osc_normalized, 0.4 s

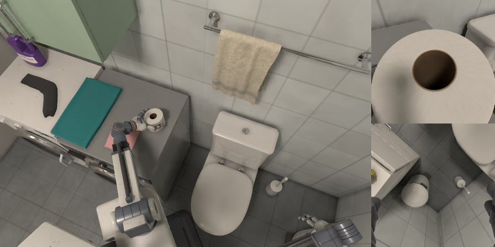R 682 -169 1083, 0 0 -100, 0 100 0, 126, tips 0 -75 146, 12 74 147, -12 74 147. L 281 668 913, 83 23 -50, 27 -96 0, 89, tips 0 55 146, 12 -50 148, -12 -52 147. Camera 221 -28 2214, 14 41 -90, 92 -38 -3

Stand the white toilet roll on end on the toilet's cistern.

[0.000, -0.001, 0.238, 0.000, 0.000, 0.000, -1.00, 0.000, 0.000, 0.000, 0.000, 0.000, 0.000, 0.000, 0.000, 0.000, -0.002, -0.002, 0.242, 0.000, 0.000, 0.000, -0.17, 0.000, 0.000, 0.000, 0.000, 0.000, 0.000, 0.000, 0.000, 0.000]
